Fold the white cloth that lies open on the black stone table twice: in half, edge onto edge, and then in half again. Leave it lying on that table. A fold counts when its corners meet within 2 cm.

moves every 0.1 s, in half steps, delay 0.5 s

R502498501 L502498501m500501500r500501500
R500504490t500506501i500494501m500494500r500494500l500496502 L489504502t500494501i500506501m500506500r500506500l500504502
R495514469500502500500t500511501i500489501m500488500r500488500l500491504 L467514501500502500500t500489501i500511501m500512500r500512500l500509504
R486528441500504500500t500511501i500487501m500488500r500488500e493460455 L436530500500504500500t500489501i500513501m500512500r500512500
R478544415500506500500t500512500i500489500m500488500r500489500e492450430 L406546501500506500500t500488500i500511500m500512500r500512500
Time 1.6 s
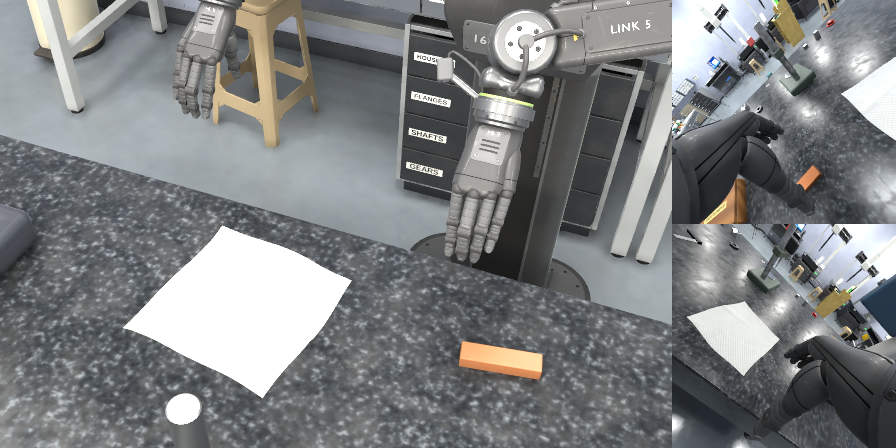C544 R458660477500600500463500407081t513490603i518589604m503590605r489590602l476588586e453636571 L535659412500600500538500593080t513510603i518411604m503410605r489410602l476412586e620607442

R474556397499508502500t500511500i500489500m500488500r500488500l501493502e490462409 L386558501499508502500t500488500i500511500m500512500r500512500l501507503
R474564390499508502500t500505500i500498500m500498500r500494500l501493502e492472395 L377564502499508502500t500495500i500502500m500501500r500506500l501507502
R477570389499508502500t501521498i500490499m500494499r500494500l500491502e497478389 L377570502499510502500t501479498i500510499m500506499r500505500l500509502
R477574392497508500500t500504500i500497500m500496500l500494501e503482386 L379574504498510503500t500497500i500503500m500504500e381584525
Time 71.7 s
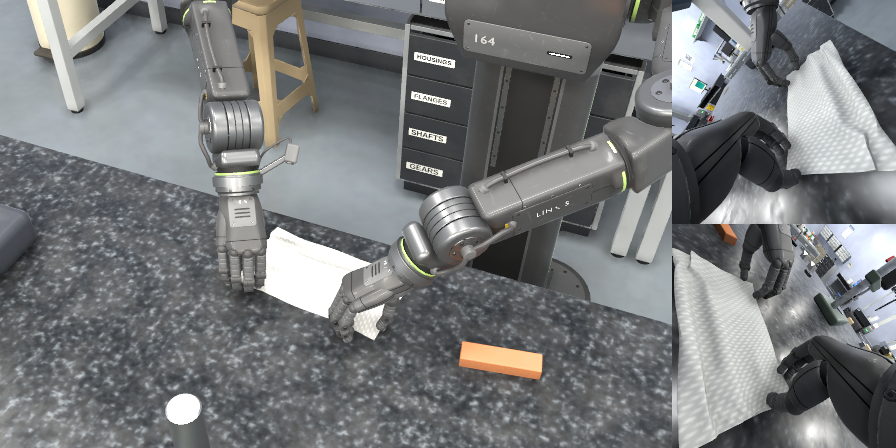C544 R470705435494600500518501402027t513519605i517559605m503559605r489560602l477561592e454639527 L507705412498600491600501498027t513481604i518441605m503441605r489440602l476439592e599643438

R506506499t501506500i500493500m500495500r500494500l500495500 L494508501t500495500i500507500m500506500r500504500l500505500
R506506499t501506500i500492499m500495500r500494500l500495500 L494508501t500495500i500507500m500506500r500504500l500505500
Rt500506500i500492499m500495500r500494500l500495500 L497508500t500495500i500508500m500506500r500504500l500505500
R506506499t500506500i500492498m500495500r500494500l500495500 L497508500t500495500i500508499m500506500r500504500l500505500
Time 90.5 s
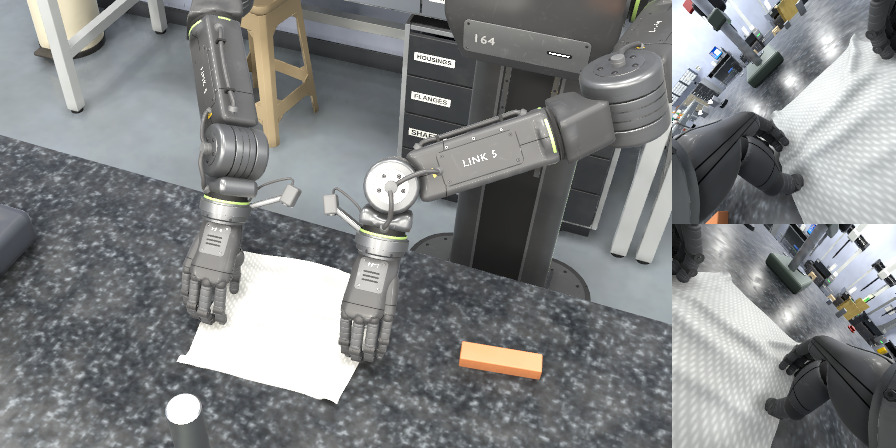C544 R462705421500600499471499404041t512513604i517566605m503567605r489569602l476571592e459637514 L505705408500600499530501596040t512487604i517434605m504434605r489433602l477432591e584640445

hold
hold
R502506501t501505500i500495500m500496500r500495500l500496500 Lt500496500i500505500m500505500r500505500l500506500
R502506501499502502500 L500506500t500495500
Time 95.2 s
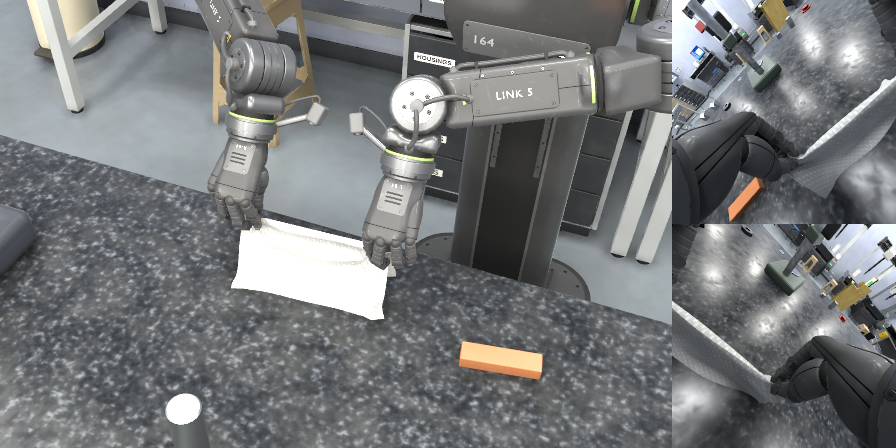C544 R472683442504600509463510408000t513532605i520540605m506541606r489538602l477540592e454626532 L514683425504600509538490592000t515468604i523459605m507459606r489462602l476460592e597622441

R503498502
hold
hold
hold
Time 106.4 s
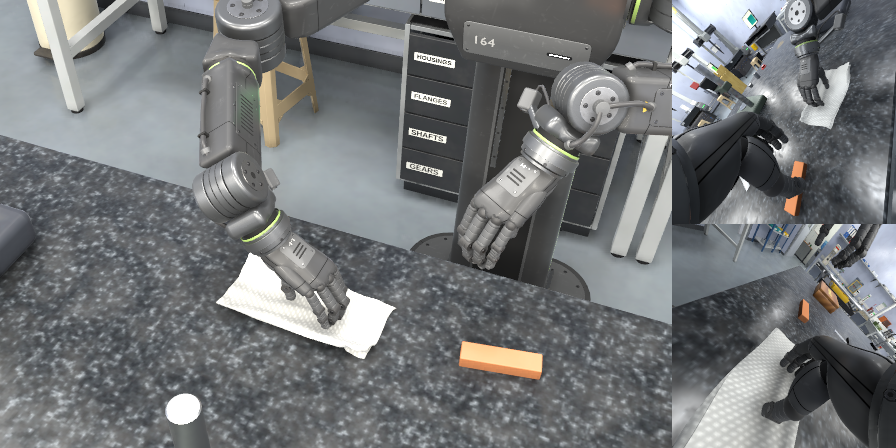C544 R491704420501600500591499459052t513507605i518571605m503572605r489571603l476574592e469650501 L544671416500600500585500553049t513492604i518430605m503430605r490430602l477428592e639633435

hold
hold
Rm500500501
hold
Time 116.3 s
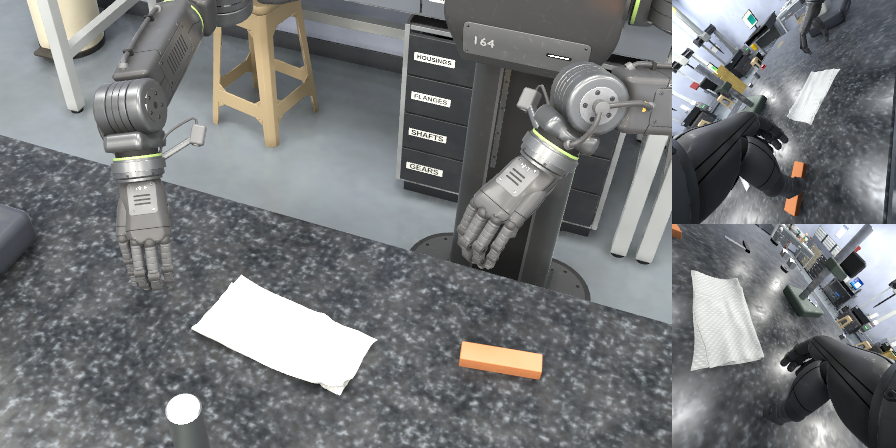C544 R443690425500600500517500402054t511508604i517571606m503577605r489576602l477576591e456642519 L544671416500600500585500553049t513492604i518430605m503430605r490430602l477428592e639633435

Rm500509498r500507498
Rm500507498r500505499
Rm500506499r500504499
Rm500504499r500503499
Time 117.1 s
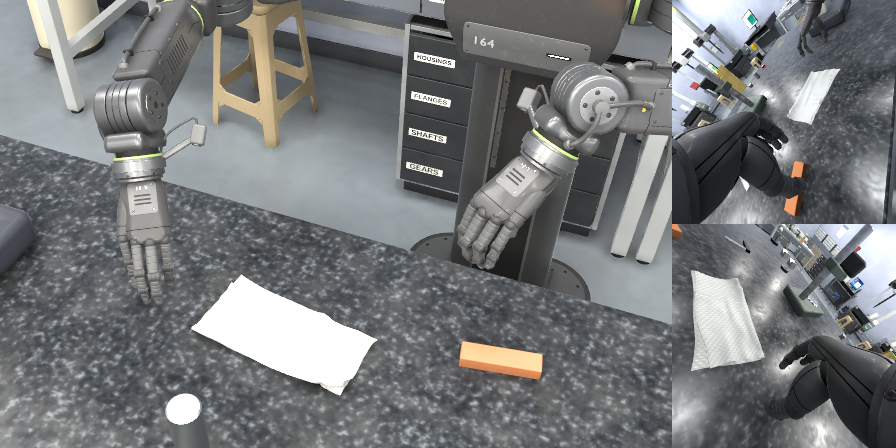C544 R443690425500600500517500402059t511512604i517567606m503600602r488597598l478579590e456642519 L544671416500600500585500553049t513492604i518430605m503430605r490430602l477428592e639633435

R513500499500514500500r500502500l499503499
R523502499500526500500r500502499l499504498
R530506500500536500500r500502499
R537508500500544500500l499503498
R540510499500548500500l499503498e499478504
R541512498500552500500e503476492
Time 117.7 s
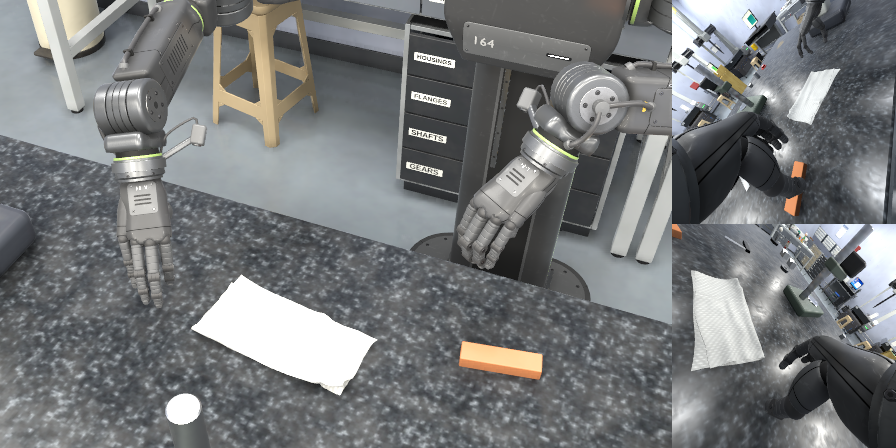C544 R443690425500600500516500401062t511512604i517567606m503606602r488601597l477581589e456642520 L544671416500600500585500553049t513492604i518430605m503430605r490430602l477428592e639633435

R541514498500552500500
R540518497500552500500
R537520497500552500500
R534524497500552500500
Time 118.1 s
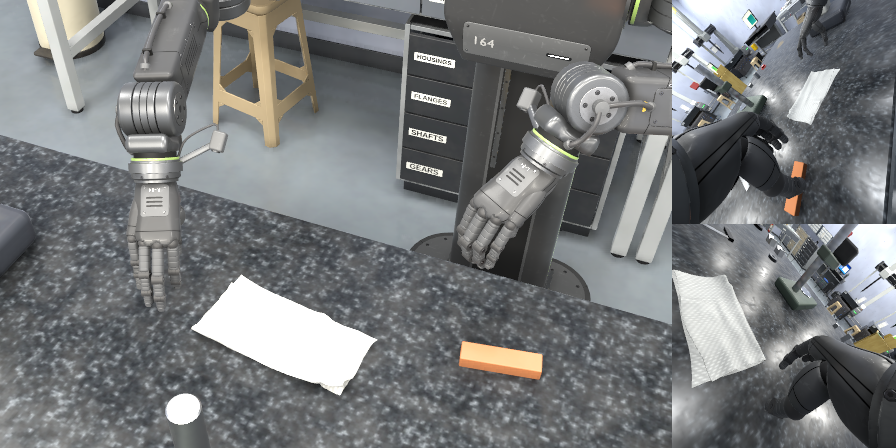C544 R448691425500600500497500400062t511512604i517567606m503607601r488604596l476583589e455639522 L544671416500600500585500553049t513492604i518430605m503430605r490430602l477428592e639633435

R531526498500552500500
R526528499500550500500
R520528500500544500500
R513526502500538500500l499503498e515506469
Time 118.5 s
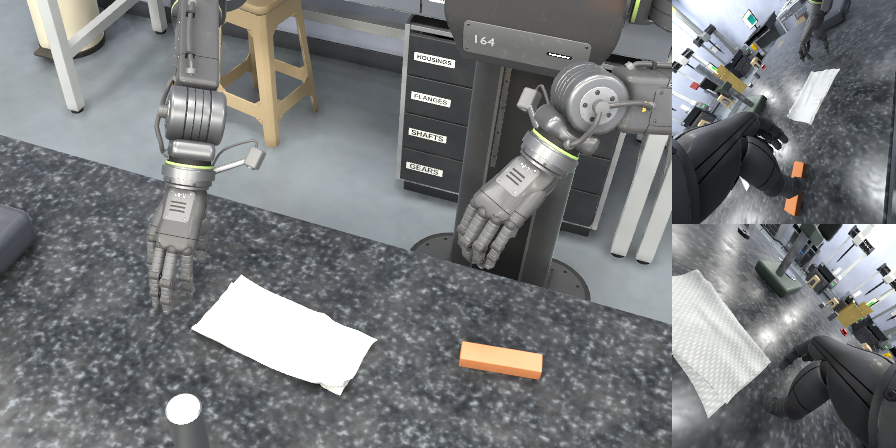C544 R454694424500600501469501405062t511512604i517567606m503607601r488604596l476583588e456636520 L544671416500600500585500553049t513492604i518430605m503430605r490430602l477428592e639633435

R509520501499530502500e513502475
R504512501499520502500
R502506501
hold
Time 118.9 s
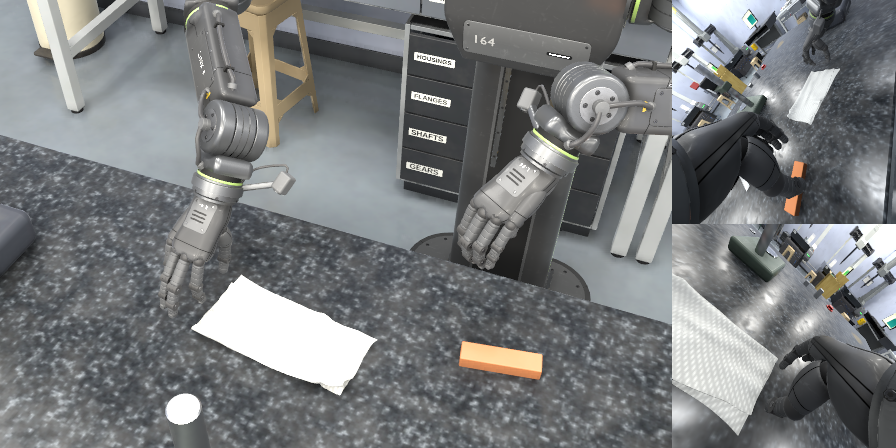C544 R458698424501600501444501417062t511512604i517567606m503607601r488604596l476583588e458637516 L544671416500600500585500553049t513492604i518430605m503430605r490430602l477428592e639633435

R500500503500502500500
hold
Rl500503498
R502500501
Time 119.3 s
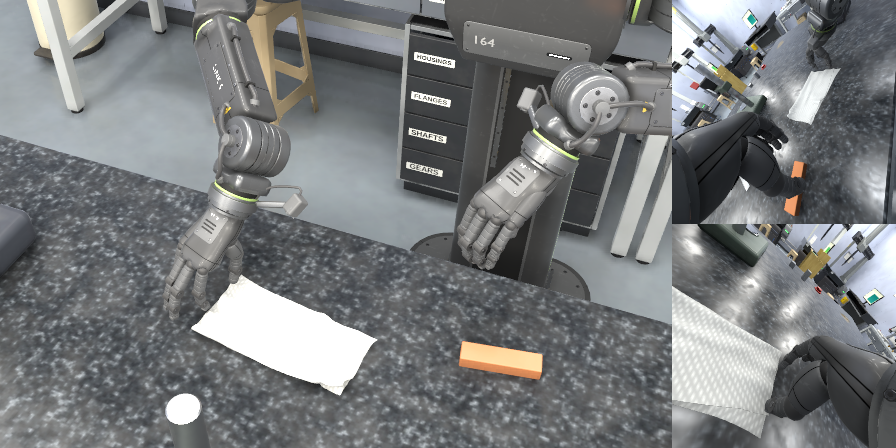C544 R459702423501600501431501427062t511512604i517567606m503607601r488604596l476583588e460638513 L544671416500600500585500553049t513492604i518430605m503430605r490430602l477428592e639633435

R500506503
R500514503499500502500
R499514504
R500512503
R500510503
R503508502
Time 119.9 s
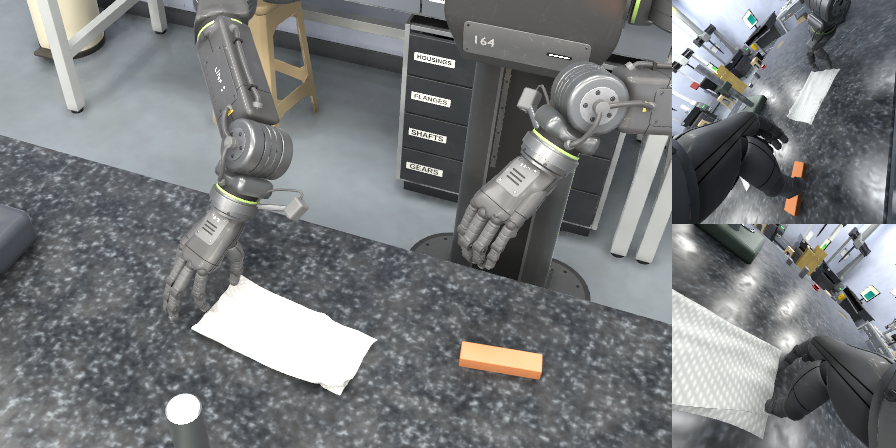C544 R459702424501600501430501428062t511512604i517567606m503607601r488604596l476584588e460638513 L544671416500600500585500553049t513492604i518430605m503430605r490430602l477428592e639633435

R503508502
R502508501l499503498
hold
R500506503
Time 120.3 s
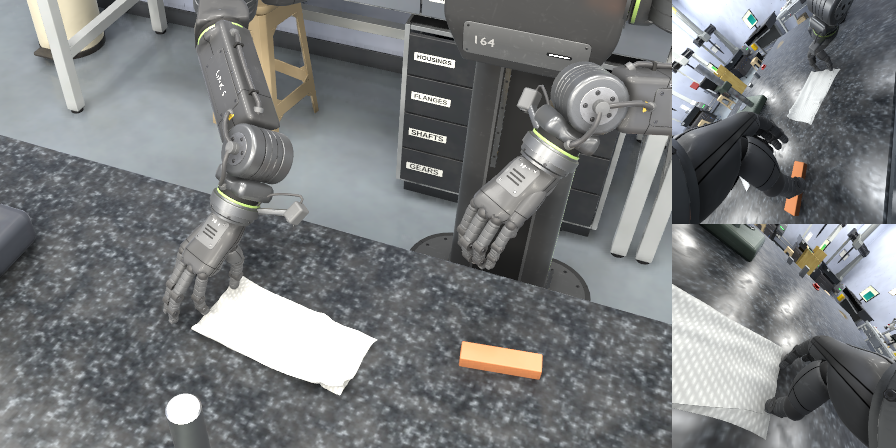C544 R459704424500600500430500428062t511512604i517567606m503607601r488604596l476584588e460639513 L544671416500600500585500553049t513492604i518430605m503430605r490430602l477428592e639633435

hold
R500504503
hold
hold
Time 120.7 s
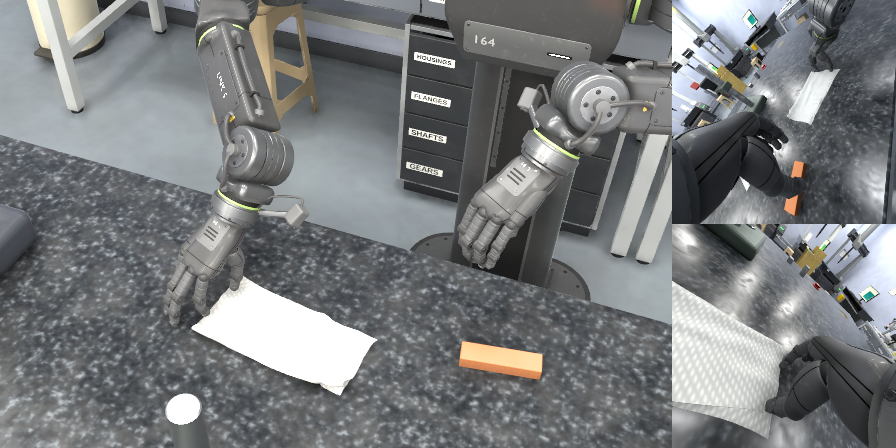C544 R459705424500600500430500428062t511512604i517567605m503607601r488604596l476584588e460639512 L544671417500600500585500553049t513492604i518430605m503430605r490430602l477428592e639633435

hold
R502504501501500498500l499503498
hold
hold
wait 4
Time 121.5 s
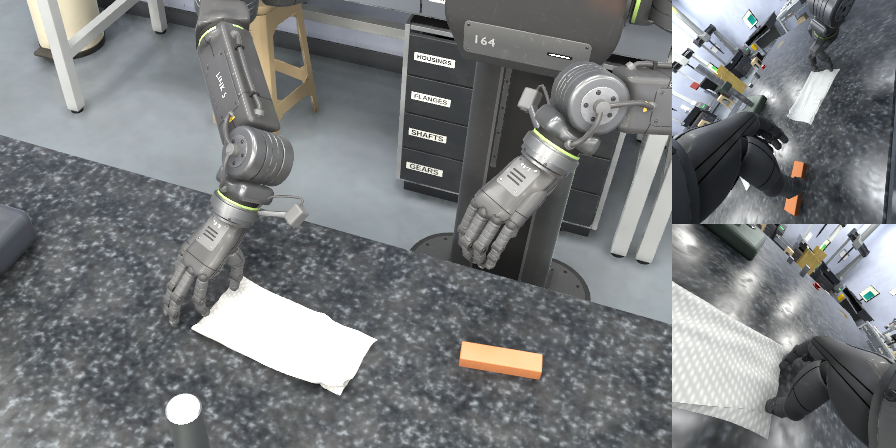C544 R459705424500600500430500428062t511512604i517567605m503607601r488604596l476585588e460639512 L544671416500600500585500553049t513492604i518430605m503430605r490430602l477428592e639633435

Rt500495500l499503498
Rt499492500
hold
hold
Rt500495500
Rt500495500
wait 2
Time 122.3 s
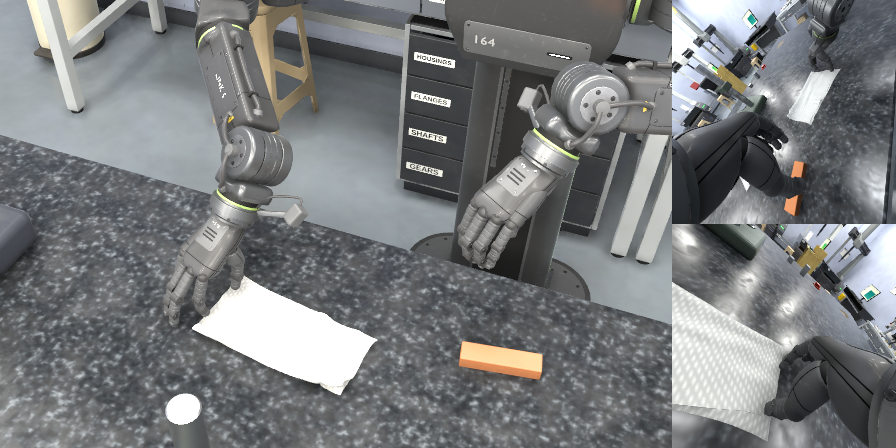C544 R459705424501600500430501428067t510508604i517567605m503607601r488604596l476585587e460639512 L544671416500600500585500553049t513492604i518430605m503430605r490430602l477428592e639633435

hold
Rl499503498
Rt499495500
hold
Rt499495500
Rt499494500
Rt499494499
Rt499492498
Rt499492498
hold
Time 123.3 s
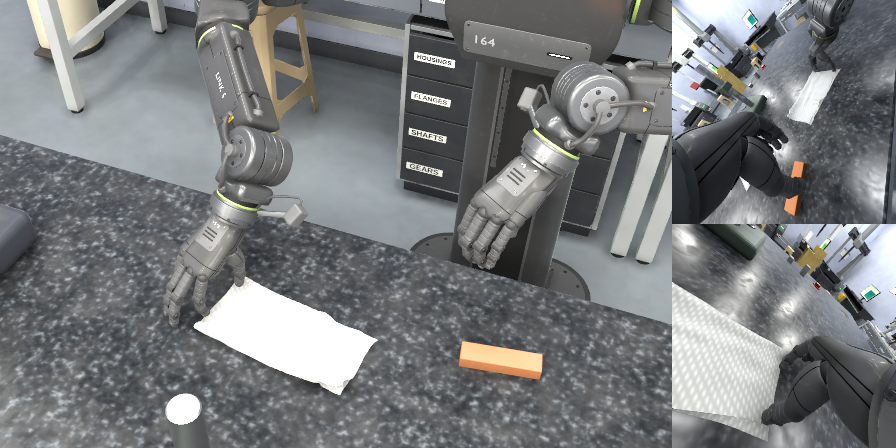C544 R459705424501600500430501428074t509500605i517567605m503607601r488604596l475586587e460639512 L544671416500600500585500553049t513492604i518430605m503430605r490430602l477428592e639633435

Rl500503498
hold
hold
R500498503l499503498
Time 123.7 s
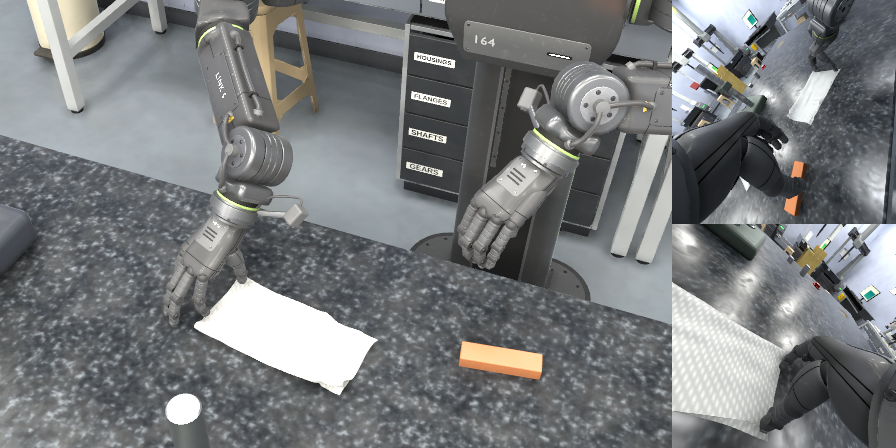C544 R459705424501600500430501428079t508495604i517567605m503607601r488604596l475586587e460639512 L544671416500600500585500553049t513492604i518430605m503430605r490430602l477428592e639633435

R500492503
R500486503
R502482504l499503498
R509484511
R514488518502500501500
R513494517l499503498
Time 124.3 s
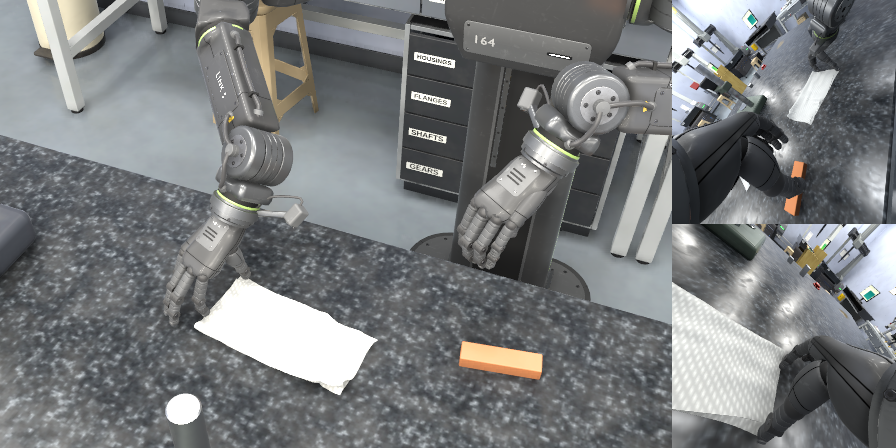C544 R459705424501600500430501428081t507489602i517567605m503607601r488604596l475587586e460639512 L544671416500600500585500553049t513492604i518430605m503430605r490430602l477428592e639633435

hold
hold
R503498502l499503498
hold
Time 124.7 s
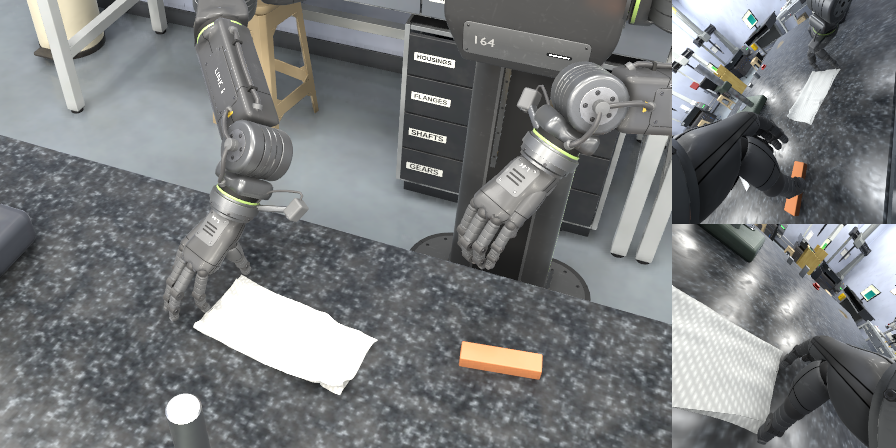C544 R460703425501600501430501428081t507489602i517567605m503607601r488604596l475587586e459638514 L544671416500600500585500553049t513492604i518430605m503430605r490430602l477428592e639633435

hold
Rt501508502i500508500l499503498
Rt502511502
Rt503516503l500503498
Rt502513502l500503498
Rt502512501l499503498
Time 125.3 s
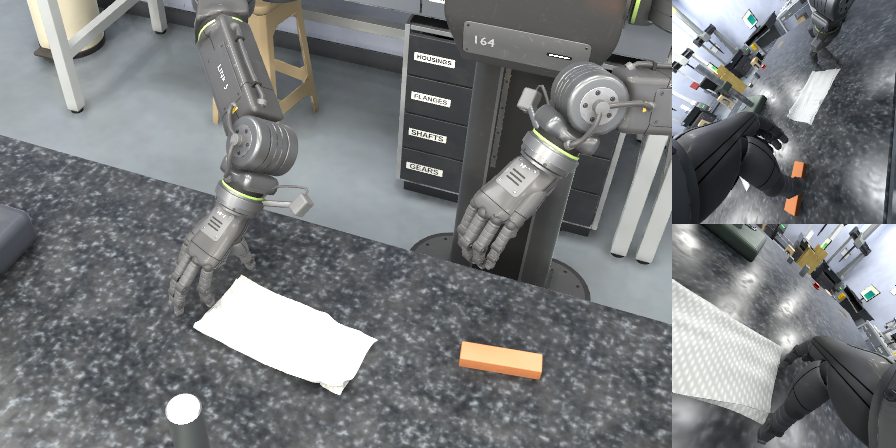C544 R461702426500600501430501428081t507489602i517567605m503607601r488604596l474589585e459638514 L544671416500600500585500553049t513492604i518430605m503430605r490430602l477428592e639633435

Rt501508500
Rt501506500l499502499
Rt501505499l500501499
Rt501506499
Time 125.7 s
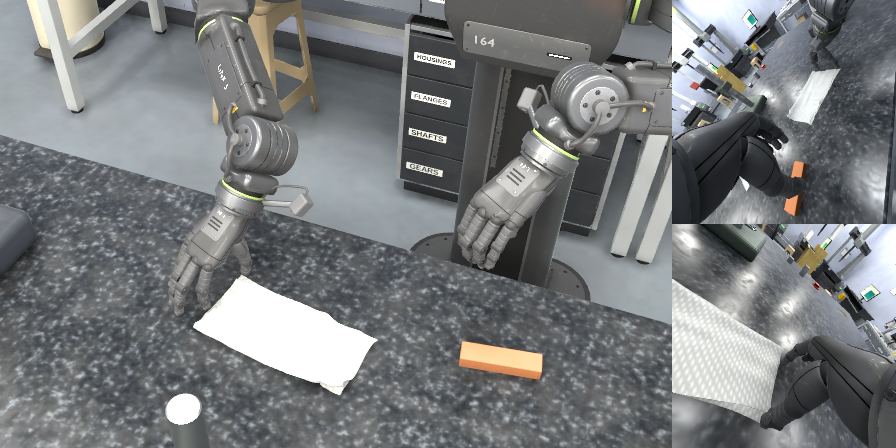C544 R461702426500600501430501428075t510503605i517575606m503607601r488604596l474592583e459638514 L544671416500600500585500553049t513492604i518430605m503430605r490430602l477428592e639633435

Rt501505499
hold
hold
hold
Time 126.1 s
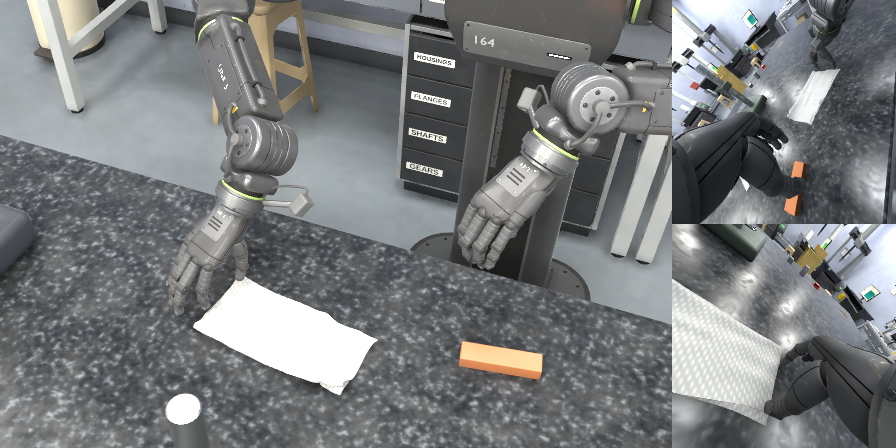C544 R461702426500600501430501428066t511512606i517575605m503607601r488604596l473594582e459638514 L544671416500600500585500553049t513492604i518430605m503430605r490430602l477428592e639633435

hold
R502502501
R502508501498498499500
R502512501
R502512501
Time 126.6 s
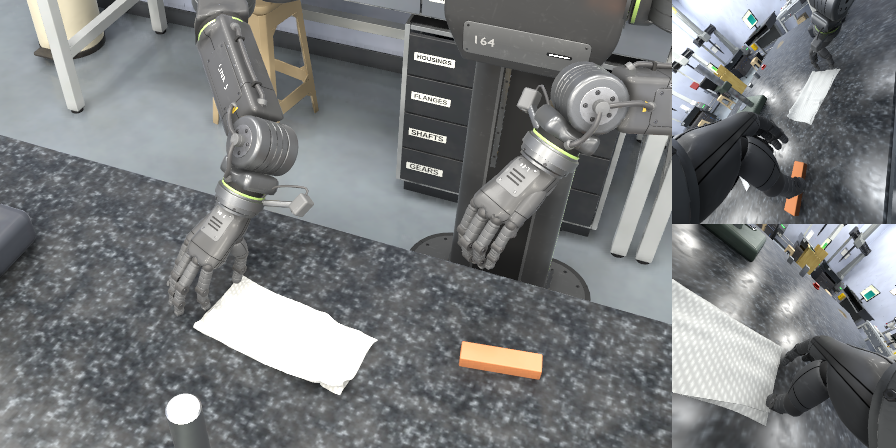C544 R461702426500600501430501428061t512517605i517575605m503607601r488604596l473594582e459638514 L544671416500600500585500553049t513492604i518430605m503430605r490430602l477428592e639633435

R503510502
R503508502
R503506502
R502506501
hold
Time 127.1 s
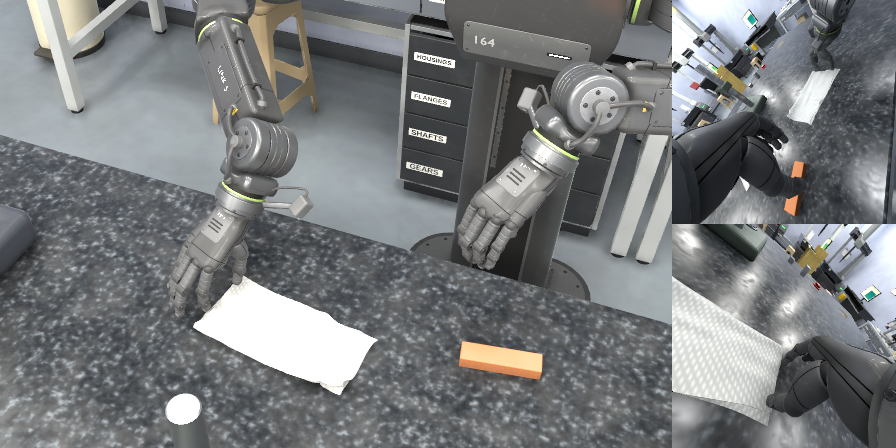C544 R461704426501600501431501428061t512517605i517575605m503607601r488604596l473594582e459639514 L544671416500600500585500553049t513492604i518430605m503430605r490430602l477428592e639633435

hold
hold
hold
hold
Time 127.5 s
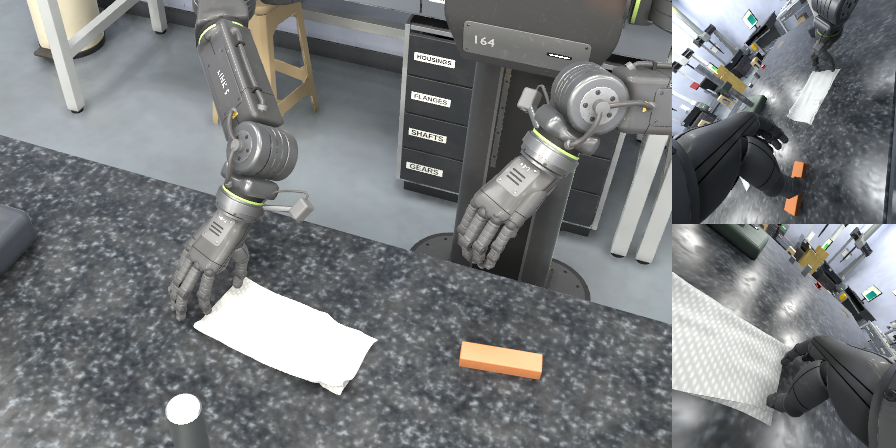C544 R461705426501600501431501428061t512518604i517575605m503607601r488604596l473594582e459639514 L544671416500600500585500553049t513492604i518430605m503430605r490430602l477428592e639633435

R500504503501500498500
hold
hold
hold
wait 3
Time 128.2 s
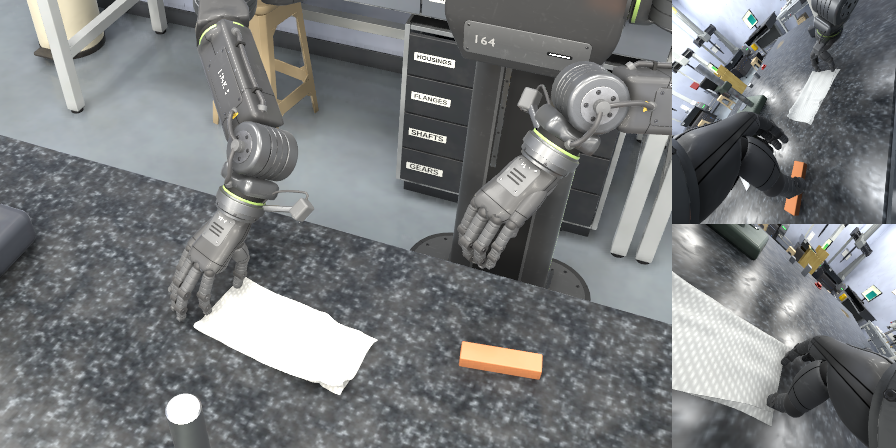C544 R461705426501600501431502428061t512518604i517575605m503607601r488604596l473594581e459639514 L544671416500600500585500553049t513492604i518430605m503430605r490430602l477428592e639633435

Rt499489500
Rt499488500
hold
R502504501t499492500
Rt499495500
Rt499495500
hold
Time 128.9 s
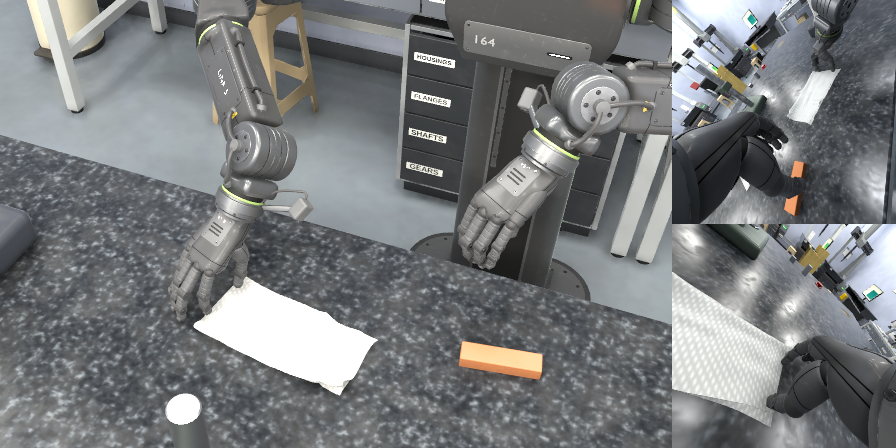C544 R461705426502600501431502428066t511512604i517575605m503607601r488604596l473594581e459639514 L544671416500600500585500553049t513492604i518430605m503430605r490430602l477428592e639633435

hold
R500504503503500500500
hold
hold
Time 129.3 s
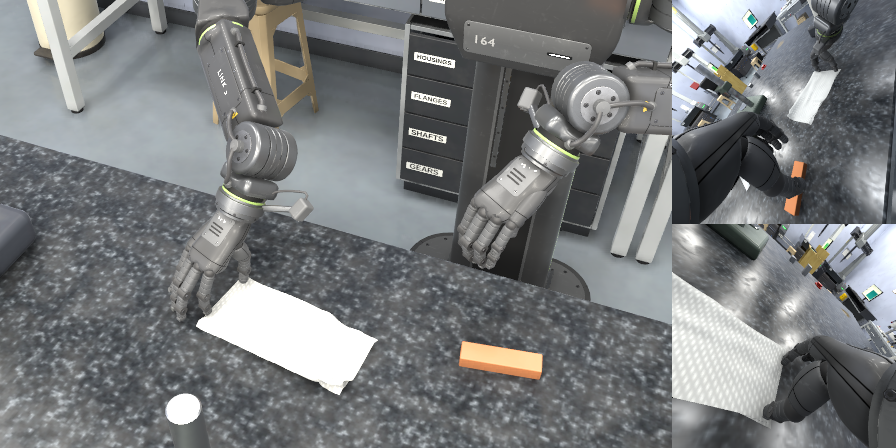C544 R461705426501600501431502428073t510505604i517575605m503607601r488604596l473594581e459639514 L544671416500600500585500553049t513492604i518430605m503430605r490430602l477428592e639633435

hold
R500498503
R500492503
R502480501
R502470501
R502466501500490500500
R500468503500478500500
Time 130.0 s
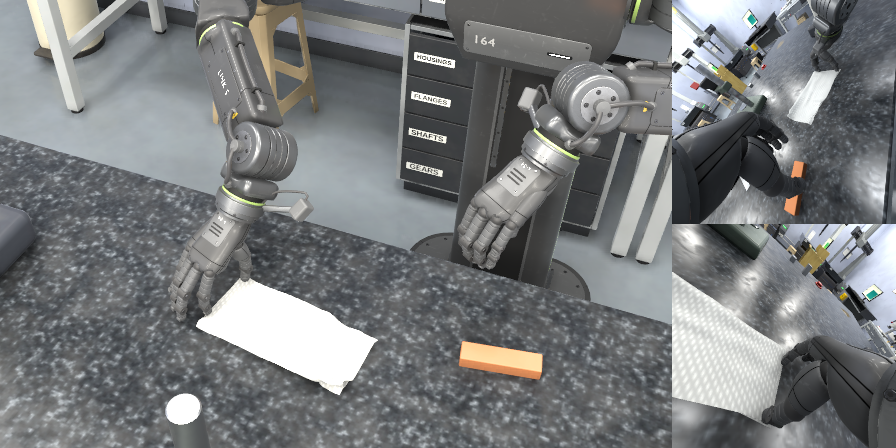C544 R461705426501600501431502428076t510503604i517575605m503607601r488604596l473594581e459639514 L544671416500600500585500553049t513492604i518430605m503430605r490430602l477428592e639633435

R499474502498472499500
R499482502
hold
R500496503500496500500
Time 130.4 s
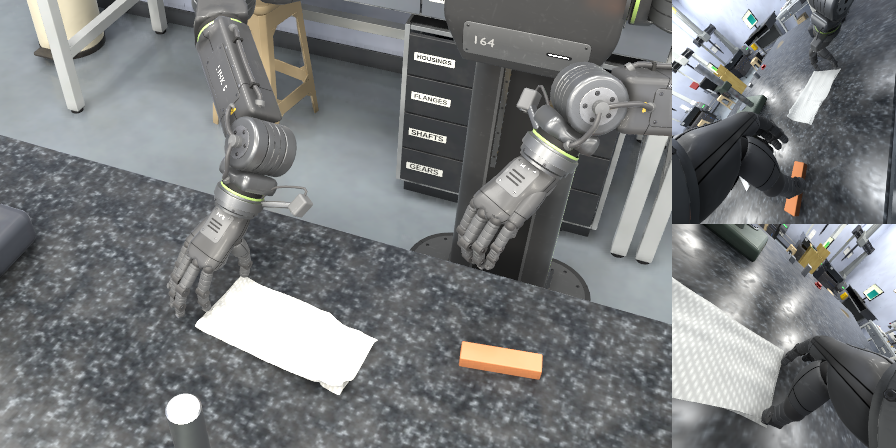C544 R461702426502600502431503428076t510502604i517575605m503607601r488604596l473594581e459639514 L544671416500600500585500553049t513492604i518430605m503430605r490430602l477428592e639633435

hold
hold
hold
R500492503500492500500
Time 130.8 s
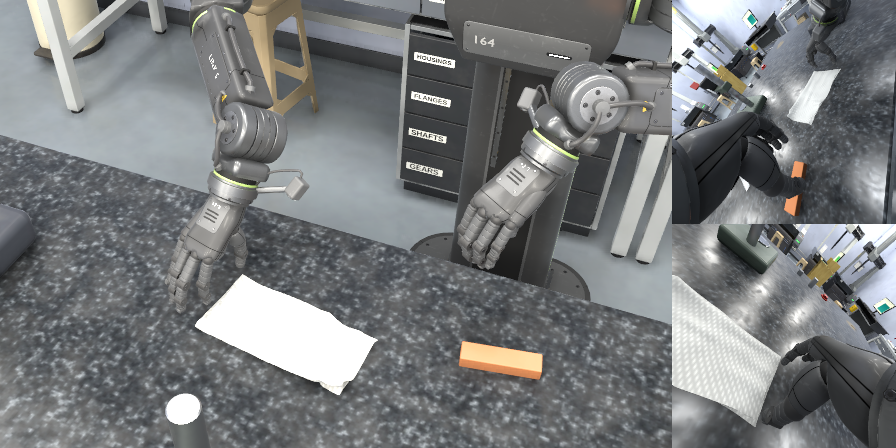C544 R461698426502600502441502419076t510502604i517575605m503607601r488604596l473594581e458637517 L544671416500600500585500553049t513492604i518430605m503430605r490430602l477428592e639633435

R499486502500482500500
R493478503499468502500
R488474503497458500500
R482474504497452500500
R478474504498450499500
R475476504498450499500
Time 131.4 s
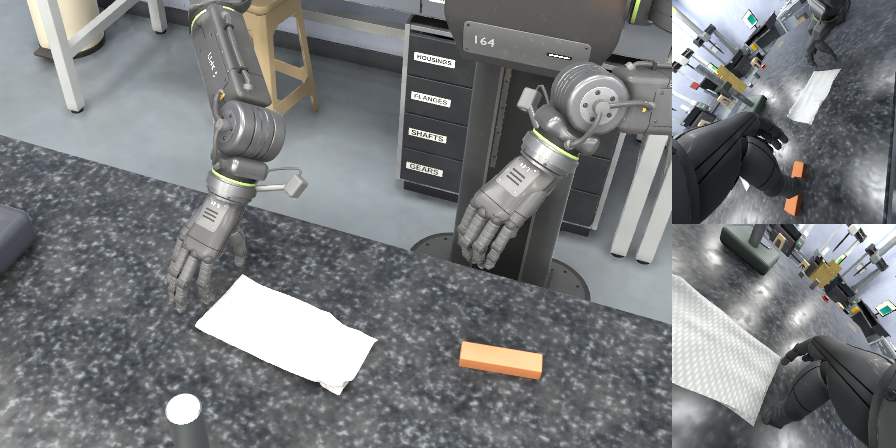C544 R460698426502600502443503418076t510502604i517575605m503607601r488604596l473594581e457637518 L544671416500600500585500553049t513492604i518430605m503430605r490430602l477428592e639633435

R474478506499448502500
R472478504497448500500
R471480506497448500500
R471480506497448500500
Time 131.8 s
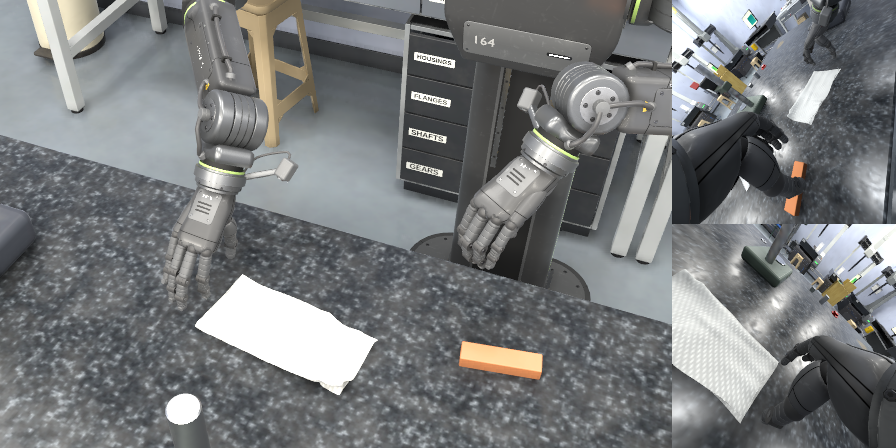C544 R458694426501600501463502407076t510502604i517575605m503607601r488604596l473594581e456637522 L544671416500600500585500553049t513492604i518430605m503430605r490430602l477428592e639633435

R471482506499450502500
R474484506499452502500
R478486504497458500500
R482488504497466500500
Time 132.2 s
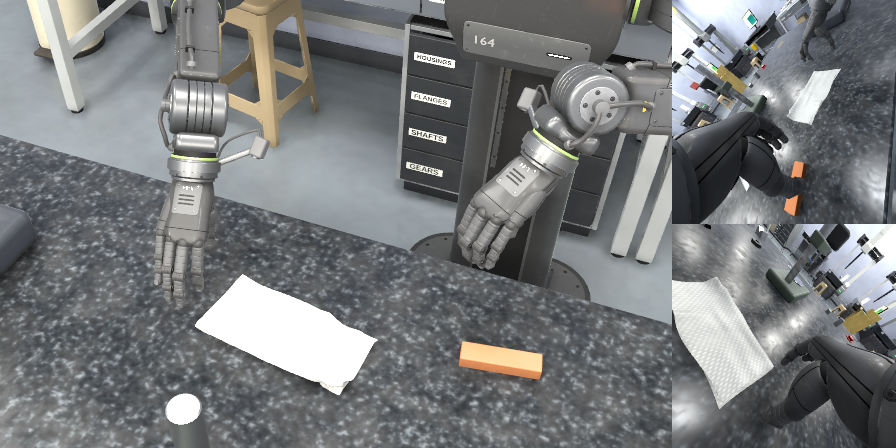C544 R454691427501600501490501401076t510502604i517575605m503607601r488604596l473594581e455638524 L544671416500600500585500553049t513492604i518430605m503430605r490430602l477428592e639633435

R488492503497474500500
R493494503
hold
hold
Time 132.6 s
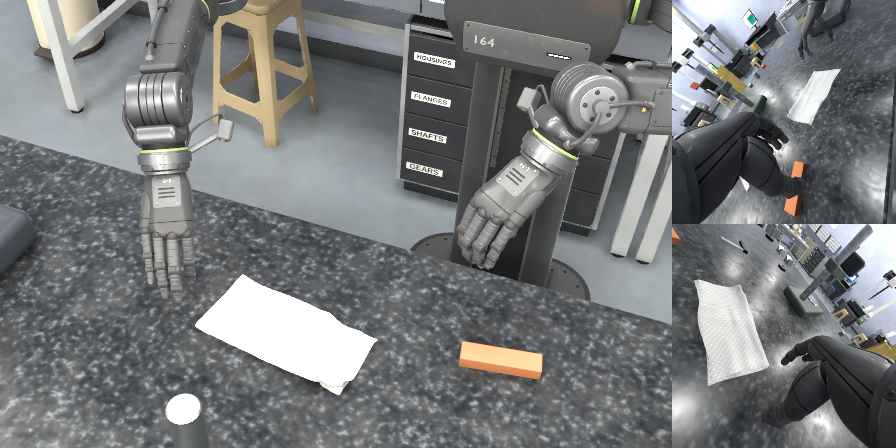C544 R449689427500600501517501401076t510502604i517575605m503607601r488604596l473594581e455641523 L544671416500600500585500553049t513492604i518430605m503430605r490430602l477428592e639633435

hold
hold
R516500495502492501500t503501500i500498500m500480504r501483506l503492505e505496484
R535502486502482501500t503504500i500496500m500475504r501478506l503488507e510498475
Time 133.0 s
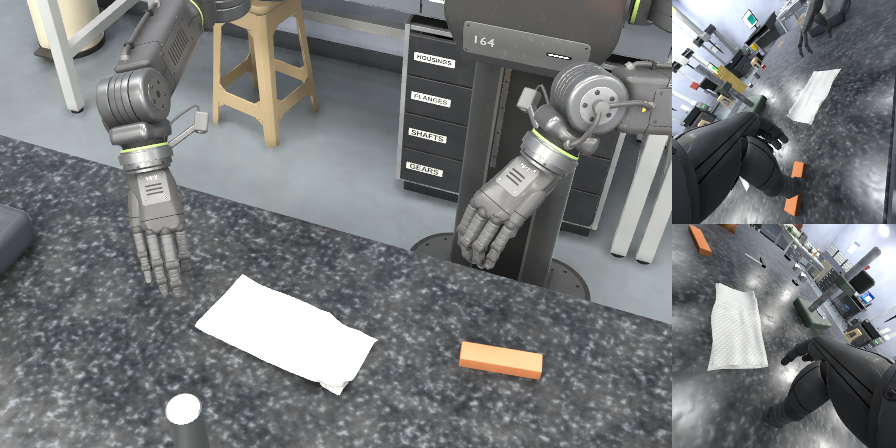C544 R447687427500600499530499405076t510502604i517575605m503607601r488604596l473594581e456642521 L544671416500600500585500553049t513492604i518430605m503430605r490430602l477428592e639633435

R559504473502472501500i500496500m500475503r501477504l503487507e517502456
R577508465500462500500t501504500i500496500r500485501l501491504e525508449
R589510459500458500500t500503500m500488500r500487500l500494502e531510436
R593512457500454500500m501500500r500493500l500495501
R593514457500454500500t501511500i500494500m500499500r500495500l499497500
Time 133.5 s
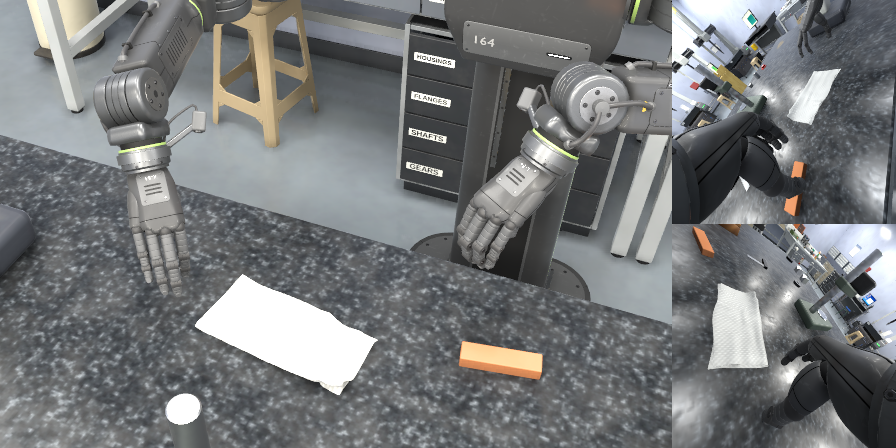C544 R447687427500600500532500405070t511503604i517574605m503596604r489595600l475589585e456641520 L544671416500600500585500553049t513492604i518430605m503430605r490430602l477428592e639633435

R593518457500454500500t500501500i501500500m500496500l499500499
R591522457498454499500m500495500l499502499
R589530459501454498500i500503500m500495500
R577534465500458500500m500497500l500502499
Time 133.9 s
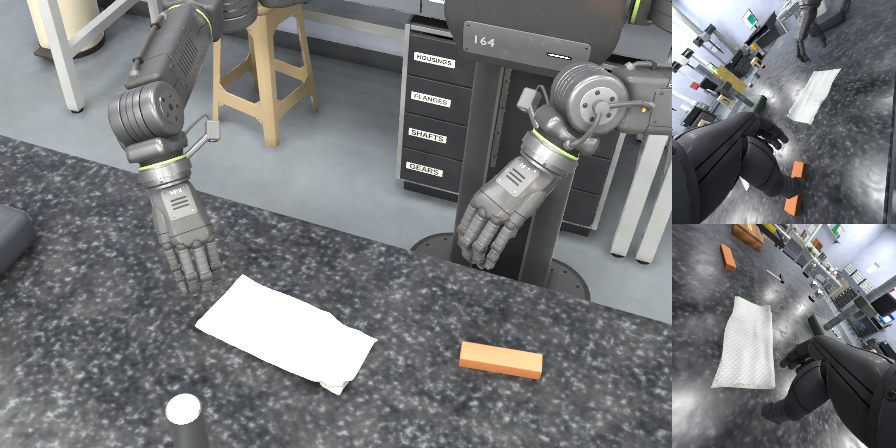C544 R459689421500600500551500414053t512507604i517570605m503575605r489573602l478574592e460643512 L544671416500600500585500553049t513492604i518430605m503430605r490430602l477428592e639633435

R564540473500462500500l499503499
R546538481500470500500
R529534491500478500500l499503499
R517522497
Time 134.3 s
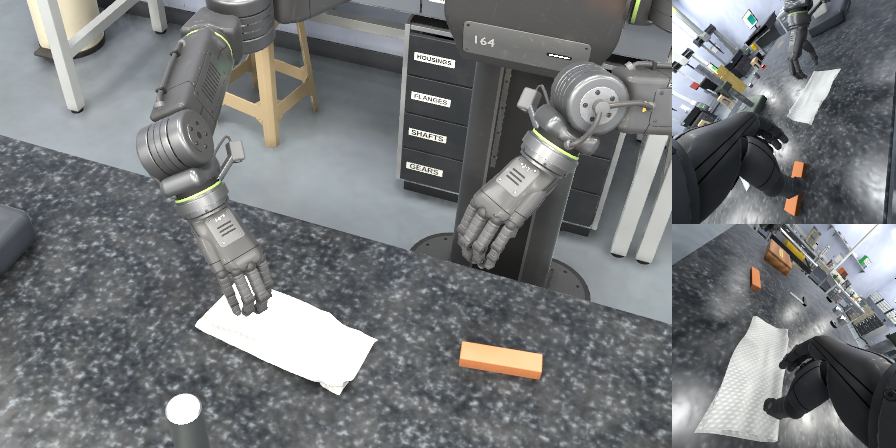C544 R473692414500600500571500429048t513510604i518569605m503572605r489571602l477569593e469646500 L544671416500600500585500553049t513492604i518430605m503430605r490430602l477428592e639633435

hold
hold
hold
hold
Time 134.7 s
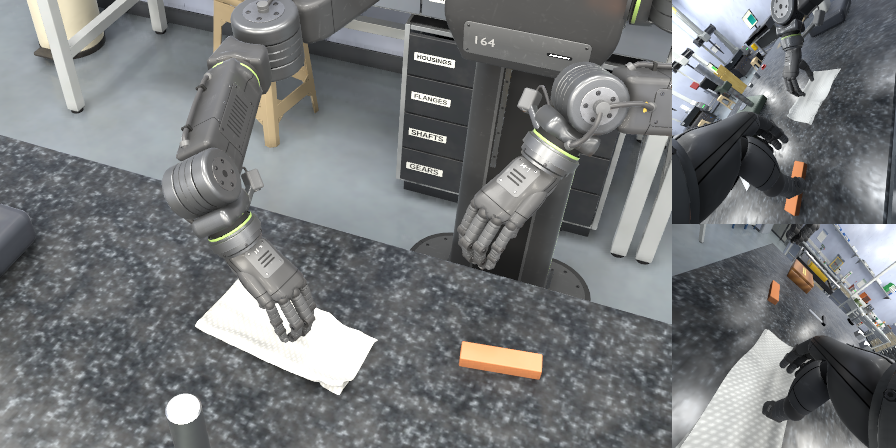C544 R482698410500600501583500444049t512509604i517569605m503570605r489571602l478569593e476649493 L544671416500600500585500553049t513492604i518430605m503430605r490430602l477428592e639633435

hold
R501500506
hold
hold
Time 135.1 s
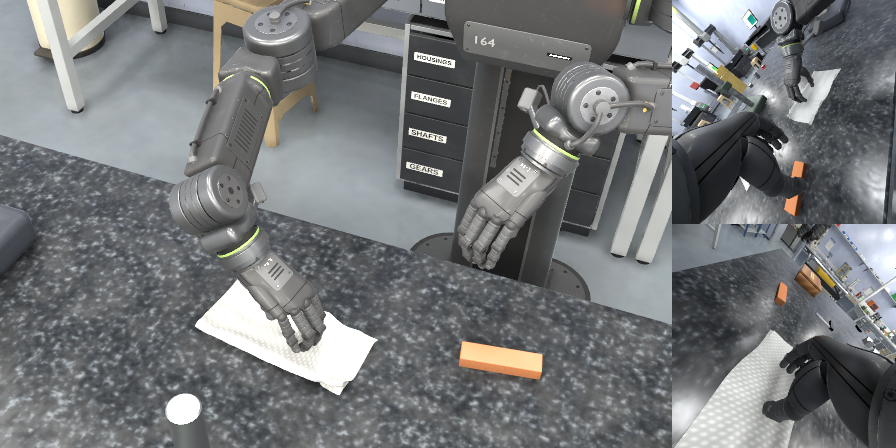C544 R484701409500600501586500448049t512509604i517569605m503570605r489571602l477569593e480650490 L544671416500600500585500553049t513492604i518430605m503430605r490430602l477428592e639633435

R501498506
hold
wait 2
R502502504498498499500t500498500i500502500m500502500r500501500l499505498
R500506503
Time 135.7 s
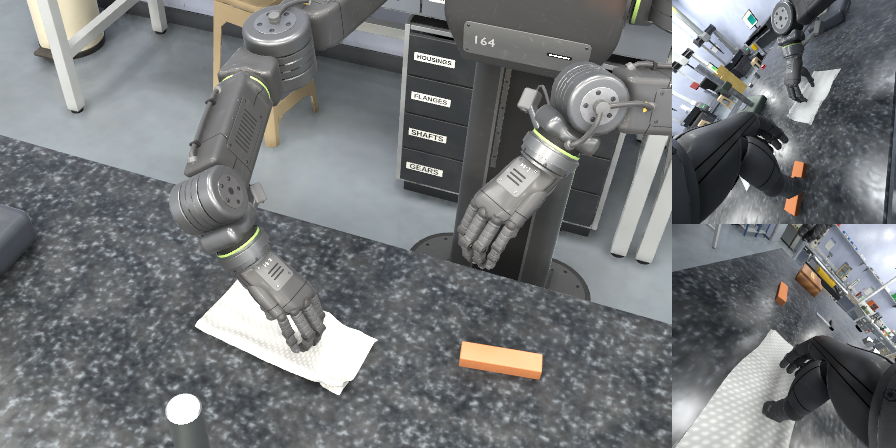C544 R484701409500600501586500448049t512509604i517569605m503570605r489571602l477569593e479650490 L544671416500600500585500553049t513492604i518430605m503430605r490430602l477428592e639633435

R502510501
R502512501498500499500
R503510502
R502508504
R502506504
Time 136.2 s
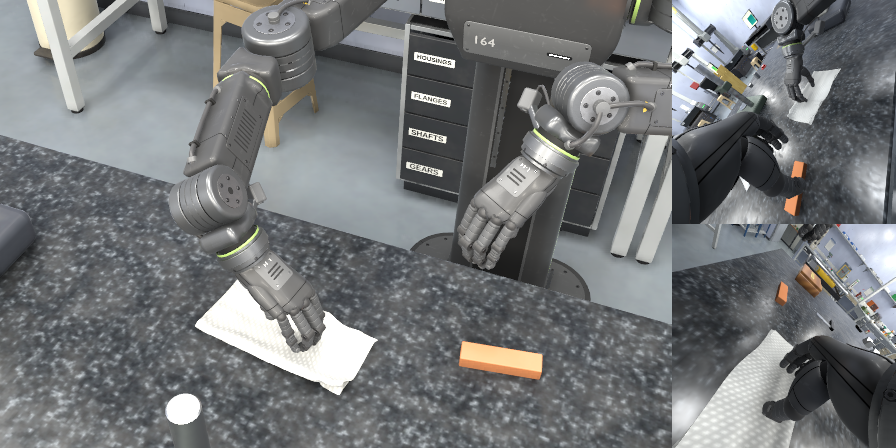C544 R484701409500600500586500449050t512508604i517570606m503571605r489571602l477570593e479651490 L544671416500600500585500553049t513492604i518430605m503430605r490430602l477428592e639633435

R502506504
R502506504
R502508504
R502508504
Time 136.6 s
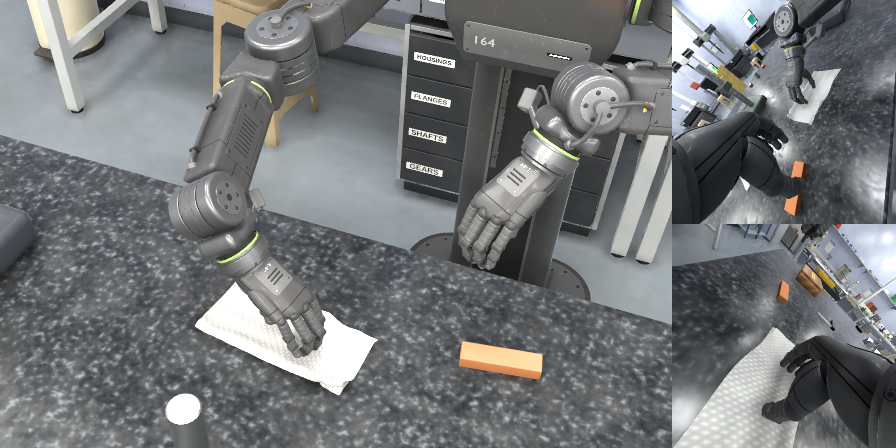C544 R484703409501600500586499449052t512507604i517571606m503572605r489571602l477571593e480652490 L544671416500600500585500553049t513492604i518430605m503430605r490430602l477428592e639633435

R502508504
R502508504
hold
hold
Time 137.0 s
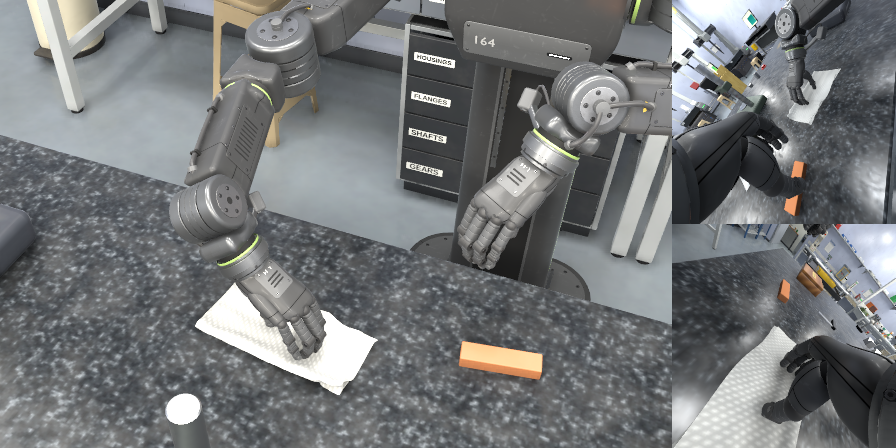C544 R484705409501600500586499449052t512507604i517571606m503572605r489571602l477571593e480653490 L544671416500600500585500553049t513492604i518430605m503430605r490430602l477428592e639633435

hold
Rt501506500i500495500m500495500r500495500l500500499
R501506506l500500499
Rr500495500l500500499
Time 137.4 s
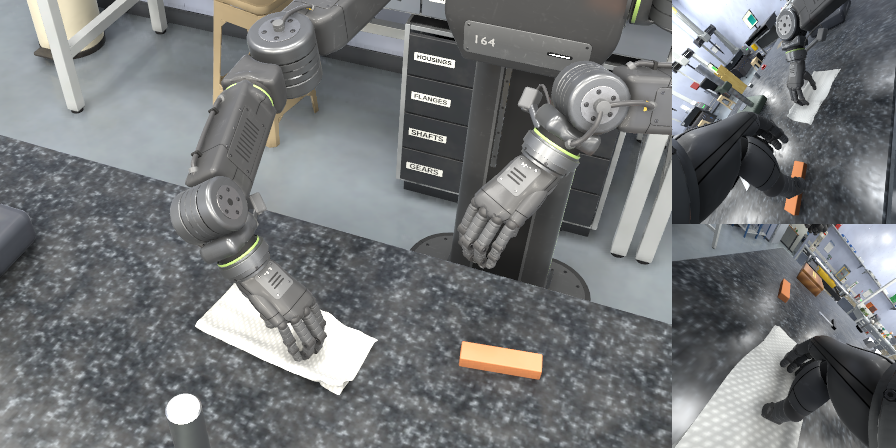C544 R484705409501600499586499449052t512507604i517571605m503572605r489571602l477571593e481653489 L545671417500600500585500553049t513492604i518430605m503430605r490430602l477428592e639633435

Rt500506500i500495500m500495500r500495500l499502498
Ri500495500m500495500r500495500
Rt500505500i500495500r500495500l499503498
Rt500505500i500495500m500496500r500495500l500506499
Ri500495500m500496500r500495500l500505500
